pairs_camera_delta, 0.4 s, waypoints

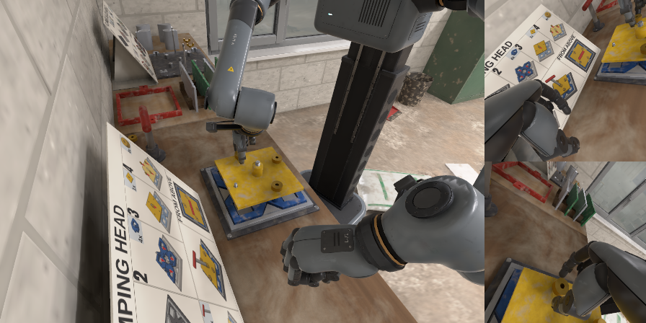R -4 -24 718, -2 75 66, -9 -66 74, 19, tips 17 22 124, 26 70 125, 6 44 75, -13 40 66. L 105 175 425, -2 75 66, 97 17 -16, 24, tips 17 -19 124, 26 -74 125, 6 -44 75, -13 -41 66. Camera 1324, 2 -75 -66

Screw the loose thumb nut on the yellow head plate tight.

R: position x=+1 y=+0 z=+0 rotation rx=+0.0 ry=+1.8 rz=+1.5 grip=-10 thumb thumb_x=+0 thumb_y=+5 thumb_z=+0 index index_x=-1 index_y=-10 index_z=+0 middle middle_x=+0 middle_y=+0 middle_z=+0 ring ring_x=+0 ring_y=+0 ring_z=+0 | L: position x=+0 y=+0 z=+0 grip=+1 thumb thumb_x=+0 thumb_y=+0 thumb_z=+0 index index_x=+0 index_y=+0 index_z=+0 middle middle_x=+0 middle_y=+0 middle_z=+0 ring ring_x=+0 ring_y=+0 ring_z=+0
